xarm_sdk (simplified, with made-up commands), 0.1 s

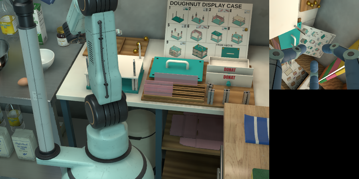R 437 75 280, 78 -40 -48, 43 -22 88, 38, tips 0 -27 147, 23 13 146, -23 13 147. Base. Camera -945 -283 1088, 77 15 -61, 17 -99 -3
arm.set_servo_cartesian([436.6, 74.8, 279.8, 118.8, -0.4, 62.9])
arm.set_gripper_position(225)
arm.move_thumb(0.0, -26.6, 146.5)
arm.move_index(23.4, 13.4, 146.3)
arm.move_middle(-23.1, 13.4, 146.9)
base.move(0.0, 0.0, 0.0)

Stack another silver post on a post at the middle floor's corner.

arm.set_servo_cartesian([458.0, 78.4, 277.6, 120.1, -3.2, 65.9])
arm.set_gripper_position(224)
arm.move_thumb(0.0, -26.9, 146.0)
arm.move_index(22.8, 13.6, 146.3)
arm.move_middle(-22.1, 13.0, 146.2)
